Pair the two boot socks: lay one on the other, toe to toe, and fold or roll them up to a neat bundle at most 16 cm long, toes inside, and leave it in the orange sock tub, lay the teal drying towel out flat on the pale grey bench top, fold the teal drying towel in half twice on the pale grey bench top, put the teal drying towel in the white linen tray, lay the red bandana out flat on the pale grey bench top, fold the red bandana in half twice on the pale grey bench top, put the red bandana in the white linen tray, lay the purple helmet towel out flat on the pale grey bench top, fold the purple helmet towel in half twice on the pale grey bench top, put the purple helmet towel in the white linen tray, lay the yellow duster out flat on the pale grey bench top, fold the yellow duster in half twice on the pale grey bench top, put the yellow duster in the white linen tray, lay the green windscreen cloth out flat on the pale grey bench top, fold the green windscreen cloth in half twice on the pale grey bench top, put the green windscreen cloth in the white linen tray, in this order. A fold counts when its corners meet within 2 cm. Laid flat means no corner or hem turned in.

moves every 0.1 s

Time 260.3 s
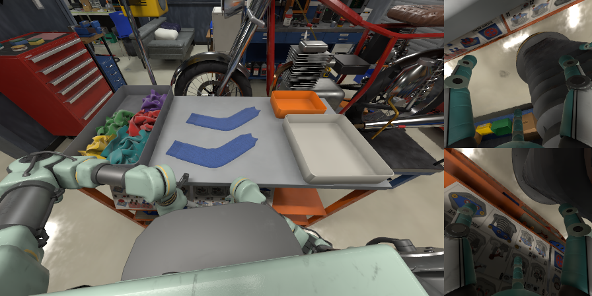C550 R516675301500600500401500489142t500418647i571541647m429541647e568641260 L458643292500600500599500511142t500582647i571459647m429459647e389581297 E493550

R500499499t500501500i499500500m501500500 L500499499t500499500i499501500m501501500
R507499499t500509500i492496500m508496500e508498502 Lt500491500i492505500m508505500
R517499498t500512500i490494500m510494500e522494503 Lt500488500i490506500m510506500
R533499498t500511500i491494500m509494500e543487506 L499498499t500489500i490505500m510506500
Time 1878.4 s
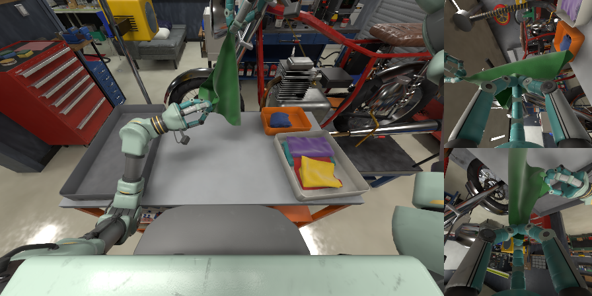C552 R506527366461581545410476464000t500493646i507502646m491506647e584512310 L485578356589492544521594475001t500508646i506496646m493494646e417629278 E500552

R514510503501509508500 L481486506505497517500
R514511503501508507500 L482484507504497517500
R513511503501508507500 L483484507504496517500
R513511503501508507500 L484483508504496517500
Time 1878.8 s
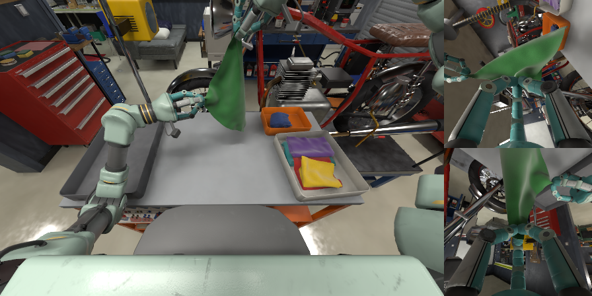C552 R511531368459577549409469473000t500493646i507502646m491506647e590516309 L479574358588506547503598480001t500509646i506496646m493494646e407620284 E500552

R513510502501508507500 L485483508505496517500
R513511502501508508500 L486482508505497518500
R512510502501508508500e516513496 L487482508505497518500e482466523
R511511502501508507500 L488482508504496518500e485466522
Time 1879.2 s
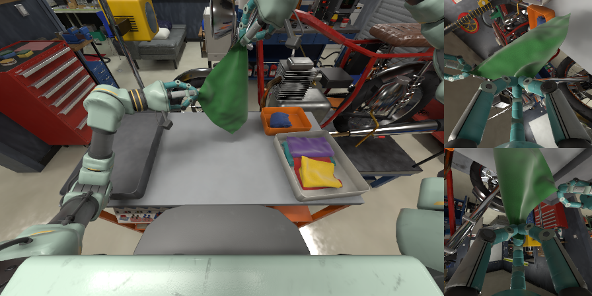C552 R515535369457573554410461481000t500493646i507502646m491506647e596521308 L474569361583521551485598486001t500509646i506496646m493494646e399609291 E500552

R510511502501508507500 L489483508504496517500
R509511502501508507500 L491482508504496517500
R508510502501507507500 L492483508505497517500
R507510502501507506500 L493482508505497517500
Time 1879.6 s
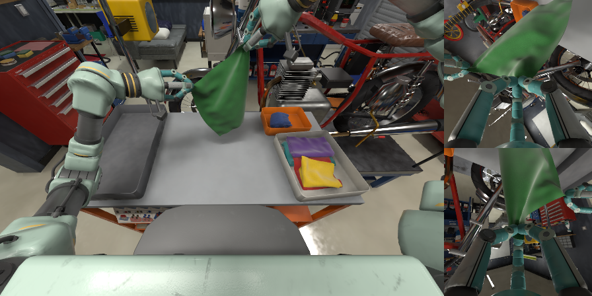C552 R518539371457569559412455488000t500493646i507502646m491506647e601524306 L470565365576533556467594489001t500509646i506496646m493494646e394598297 E500552

R507509502501506506500 L492482508505496517500
R507509501501506506500 L493482508504496517500t500496498
R507509500501506506500 L493482507504496518500
R506509500501506506500 L494482507504496518500
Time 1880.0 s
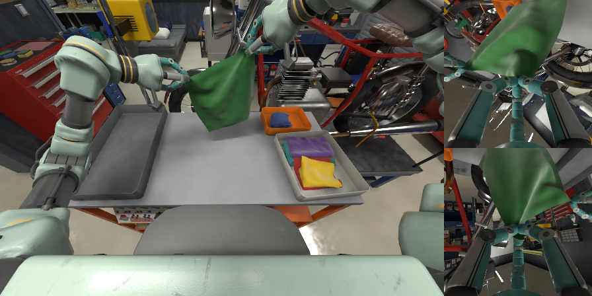C552 R519542372457566562414450493000t500493646i507502646m491506647e604528305 L468560367567543561452587492000t500509646i506496646m493494646e392586303 E500552

R506509501501506505500 L494481508505497518500e504467517
R505509501501506505500 L495481508505497517500
R505509502501506505500 L496481508505497517500
R504509502501506506500 L497481508504496517500
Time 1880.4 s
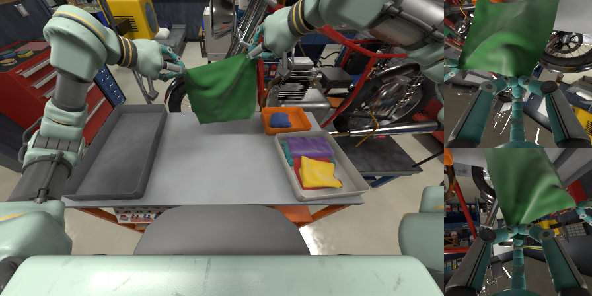C552 R521546372457562566417444499000t500493646i507502646m491506647e606531305 L465554371554552566434575494000t500509646i506496646m493494646e393575308 E500552

R504509501501506505500 L497481507504496517500
R503507500501505505500 L498483506504497514500
R502505500 L499486504503497511500
R501502500500502502500
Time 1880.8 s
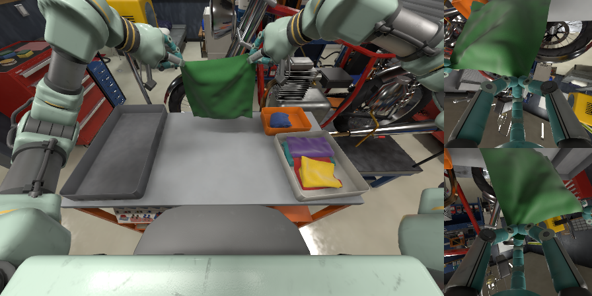C552 R522548373458559569421439503000t500493646i507502646m491506647e608534304 L464549374542558570423563495000t500509646i506496646m493494646e394565311 E500552

R500501499500501501500 L500495500
L500498499500500501500
hold
hold
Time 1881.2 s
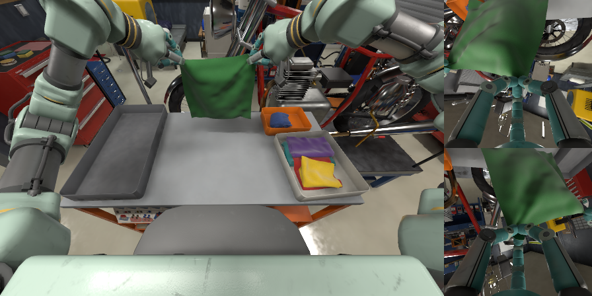C552 R523549373458559569421439504000t500493646i507502646m491506647e608534304 L464548374540558571421561494000t500509646i506496646m493494646e395563312 E500552

hold
hold
hold
R499498499
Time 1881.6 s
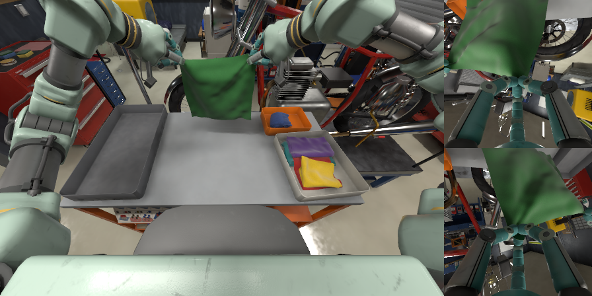C552 R523549373458559569421439504000t500493646i507502646m491506647e608534304 L464548374540558571421561494000t500509646i506496646m493494646e395563312 E500552

hold
hold
hold
hold
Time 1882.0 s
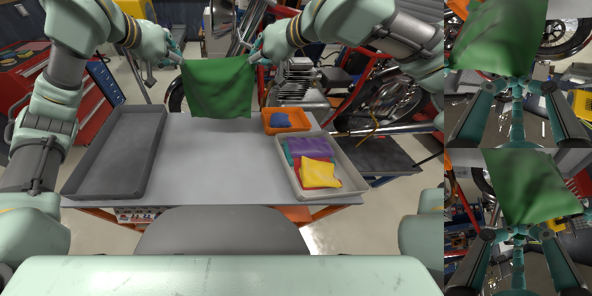C552 R522549374458559569421439504000t500493646i507502646m491506647e608534304 L464548374540558571421561494000t500509646i506496646m493494646e395563312 E500552

hold
hold
hold
hold
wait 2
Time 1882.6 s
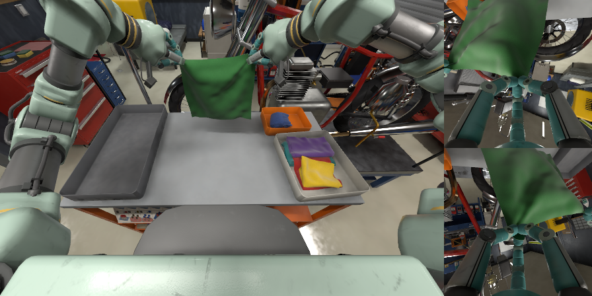C552 R522549374458559569421439504000t500493646i507502646m491506647e608534304 L464548374540558571421561494000t500509646i506496646m493494646e395563312 E500552

R500500507501501500500 L500499507501500500500
R500501516502501500500 L500500517502499501500
R500503530503501499500 L499502531503499501500e520514509
R500504540504501499500 L499504540504499501500
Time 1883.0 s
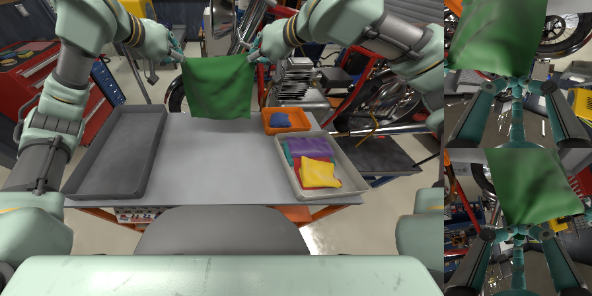C552 R522550380459557571421439504000t500493646i507502646m491506647e606536306 L464549381539557572420560495000t500509646i506496646m493494646e397565313 E500552

R501505546505501499500 L498506546505499501500
R500507548505501499500 L498508547505499501500
R499507548505501499500 L499508547505498501500
R498506548505501499500 L499508546505498501500
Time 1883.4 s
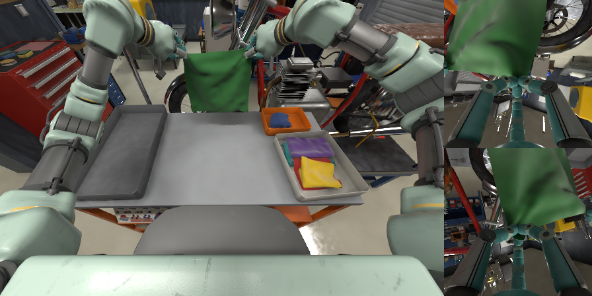C552 R522552396460554574420440501000t500493646i507502646m491506647e600540311 L464552396538554575420560497000t500509646i506496646m493494646e405569316 E500552

R498507548506502500500 L499508546506498501500
R499507547507501500500 L499508546507499501500
R500509547508501500500 L499508546508499500500
R501509547509501500500 L498509546509500500500
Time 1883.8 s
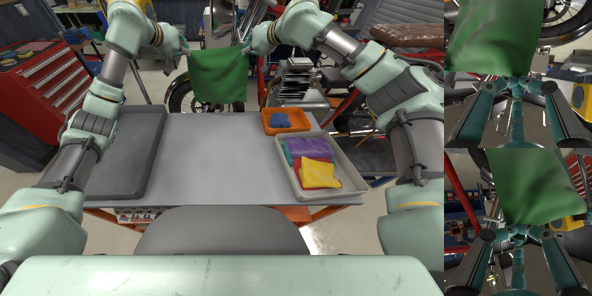C552 R522555412461549578420440498000t500493646i507502646m491506647e592545316 L464555412537549579419559500000t500509646i506496645m493494646e413571319 E500552

R501510547509501500500 L498509546509500500500
R500509546509500500500 L499509546509500500500
R498510545509500500500 L500509546510499500500
R497511545509500501500 L500511545510499500500
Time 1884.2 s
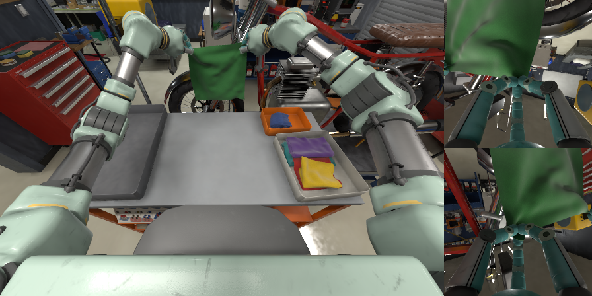C552 R522559428461542582420441492000t500493646i507502646m491506647e582550320 L463559428537542583419559506000t500509646i506496645m493494646e420571321 E500552

R497516543510500501500 L501516544511499500500
R498522540511501500500 L500521541511500500500
R499532530511501500500 L499531532511499500500
R500541519509501500500 L498538521509499500500
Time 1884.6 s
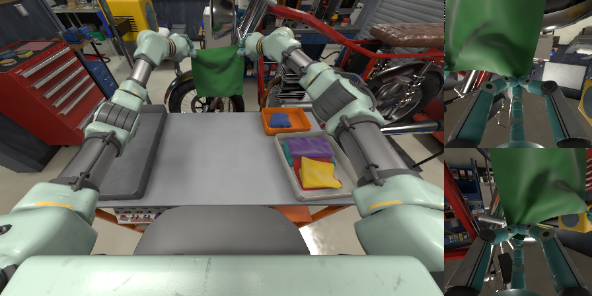C552 R521567441461533586420442486000t500493646i507502646m491506647e569555323 L464567441537532587419558513000t500509646i506496645m493494646e428569323 E500552

R500546509507501500500 L498544510507499500500
R500547503 L498546503
R501548499503500500500 L500547499503500500500
R500548497502500500500 L500548498502500500500
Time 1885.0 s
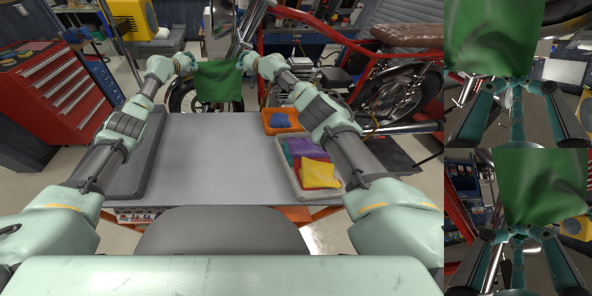C552 R522583444461528588420442483000t500493646i507502646m491506647e563564324 L463582444537528589419557515000t500509646i506496645m493494646e430576322 E500552

R501542496 L501541498502500500500
R500531495502501500500 L501531498
R501517494 L501517497
hold
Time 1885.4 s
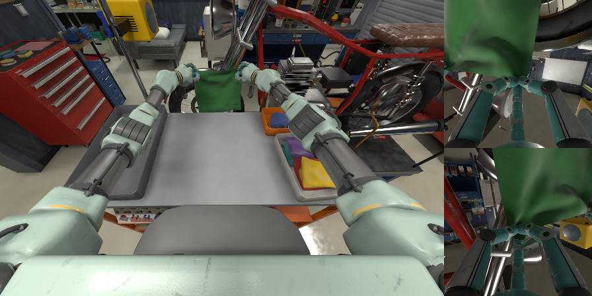C552 R522593445461527588420443482000t500493646i507502646m491506647e559571323 L463593444537527589419557516000t500509646i506496645m493494646e433580321 E500552

R500500493
hold
hold
hold
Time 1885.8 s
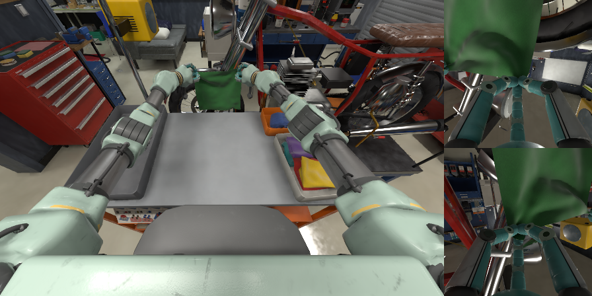C552 R522594445462527588420443482000t500493646i507502646m491506647e559572323 L463593445537527589419557516000t500509646i506496645m493494646e433580321 E500552

L500497495
hold
hold
hold
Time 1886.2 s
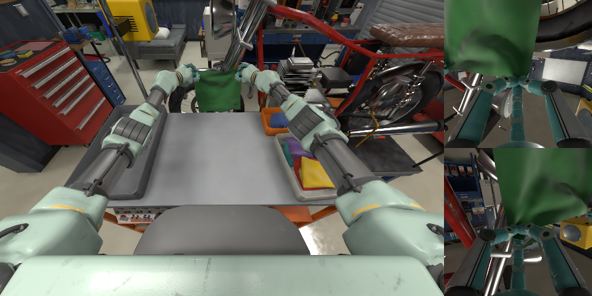C552 R522594445462527588420443482000t500493646i507502646m491506647e559572323 L463593444537527589419557516000t500509646i506496645m493494646e433580321 E500552

hold
hold
hold
hold
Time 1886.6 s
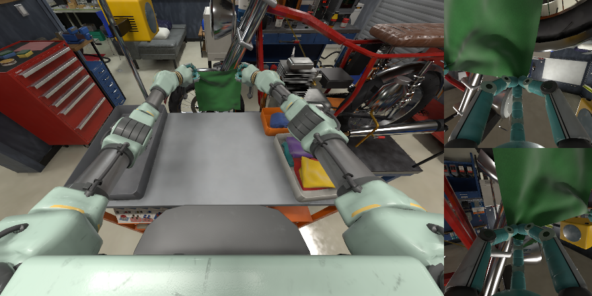C552 R522594445461527588420443482000t500493646i507502646m491506647e559572323 L463593444537527589419557516000t500509646i506496645m493494646e433580321 E500552

hold
hold
hold
hold
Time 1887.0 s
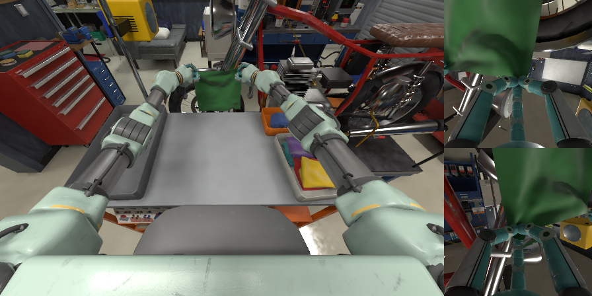C552 R522594445462527588420443482000t500493646i507502646m491506647e559572323 L463593444537527589419557516000t500509646i506496645m493494646e433580321 E500552

hold
hold
hold
hold
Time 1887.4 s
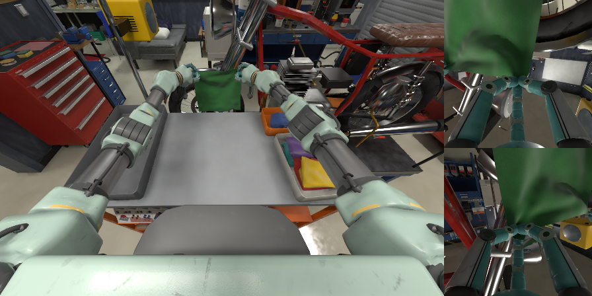C552 R522594445462527588420443482000t500493646i507502646m491506647e559572323 L463593444537527589419557516000t500509646i506496645m493494646e433580321 E500552

hold
R500505493499500500500 L501505494499500500500
R500514492497500500500 L501514493498500500500
R500526489495500500500 L500526490496500500500
R501533486494500500500 L499533487494500500500
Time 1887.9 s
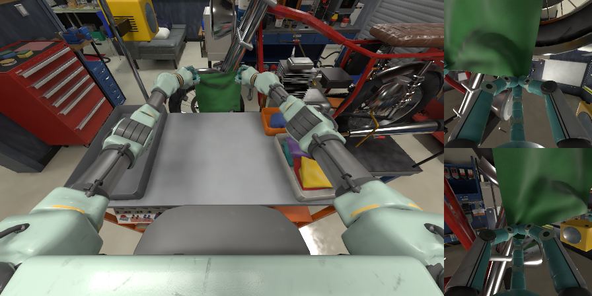C552 R522597445461528588420442483000t500493646i507502646m491506647e557573323 L463596444537528589419557515000t500509646i506496645m493494646e433581320 E500552

R501537481493500500500 L498537482493500500500
R501538477492500500500e518517495 L499536478492500500500
R500534471491500500500e529519492 L500533472491500500500
R501531465490500500500e534520490 L501529466491500500500
